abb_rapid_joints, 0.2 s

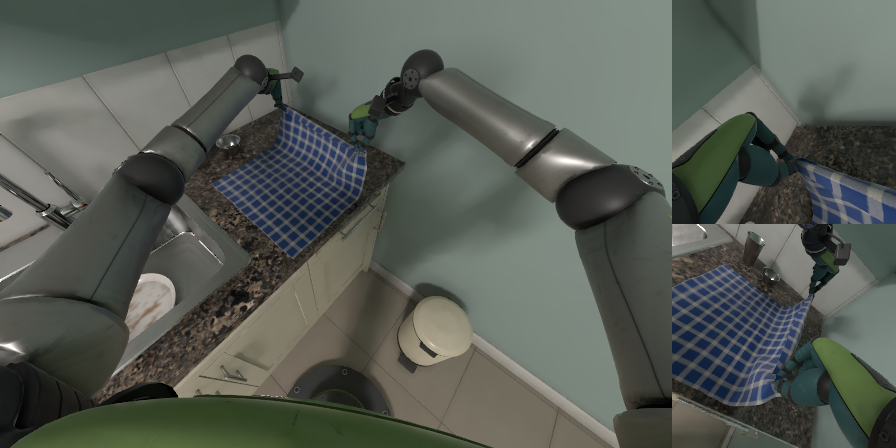R joints 84 17 -75 70 83 -63 -5, 656 28 159, 1 0 -100, 56 83 0, 0, tips 16 46 123, 18 60 126, 7 45 63, -11 43 56, -22 42 51. L joints 75 26 -55 48 32 -48 37, 852 309 162, 36 3 -93, -91 -20 -36, 0, tips 16 -37 125, 17 -50 125, 6 -45 63, -10 -43 56, -22 -42 51. Camera 123 12 533, 59 9 -80, 15 -99 0
T_ROB_R: MoveAbsJ [83.9,16.9,-75.0,69.8,82.7,-63.0,-5.3], vmax, fine, tool0;
T_ROB_R: g_MoveTo 0.0;
T_ROB_R: Set_thumb [15.8,45.8,123.4];
T_ROB_R: Set_index [17.6,59.7,125.6];
T_ROB_R: Set_middle [6.5,45.2,63.1];
T_ROB_R: Set_ring [-10.5,43.0,55.8];
T_ROB_R: Set_little [-22.0,41.6,51.0];
T_ROB_L: MoveAbsJ [74.7,25.9,-55.3,47.9,31.8,-48.3,37.0], vmax, fine, tool0;
T_ROB_L: g_MoveTo 0.0;
T_ROB_L: Set_thumb [15.7,-36.5,125.3];
T_ROB_L: Set_index [16.8,-50.0,125.2];
T_ROB_L: Set_middle [6.3,-45.1,63.0];
T_ROB_L: Set_ring [-9.9,-43.2,56.1];
T_ROB_L: Set_little [-21.8,-41.7,51.1];

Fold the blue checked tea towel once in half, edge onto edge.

T_ROB_R: MoveAbsJ [85.8,17.2,-74.5,75.4,82.4,-65.8,-0.1], vmax, fine, tool0;
T_ROB_R: Set_thumb [17.1,61.5,116.6];
T_ROB_R: Set_index [19.3,41.1,118.1];
T_ROB_R: Set_middle [6.5,45.3,63.0];
T_ROB_R: Set_ring [-10.7,43.3,55.6];
T_ROB_R: Set_little [-21.6,41.6,51.0];
T_ROB_L: MoveAbsJ [77.6,28.4,-54.0,50.3,39.5,-59.9,30.5], vmax, fine, tool0;
T_ROB_L: Set_thumb [17.7,-58.7,117.2];
T_ROB_L: Set_index [20.9,-29.9,116.2];
T_ROB_L: Set_ring [-10.0,-43.1,55.9];
T_ROB_L: Set_little [-21.4,-41.7,51.1];
